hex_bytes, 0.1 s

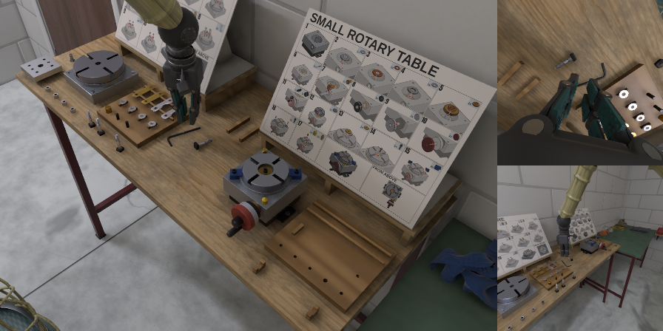R -150 715 884, 0 100 0, -98 0 18, 18. Base. Camera 1650, 0 71 70, 100 0 0

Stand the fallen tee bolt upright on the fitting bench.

8047EA80780080170FD6D800800800
